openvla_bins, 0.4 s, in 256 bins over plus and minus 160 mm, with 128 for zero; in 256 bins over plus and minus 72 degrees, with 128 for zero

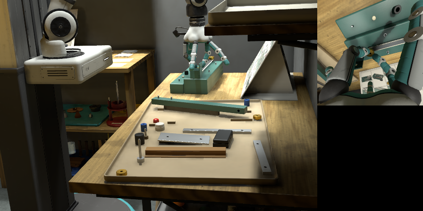R 155 -155 1679, 7 96 28, 100 -7 -1, 81, tips 0 -14 146, 110 -36 131, 8 11 146, -68 95 129, -112 -36 130. Base. Camera 438, -6 -96 -29

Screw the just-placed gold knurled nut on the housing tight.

128 129 128 133 203 150 131 128 129 129 128 128 128 129 128 129 128 128 128 128 128 128 128 128 128
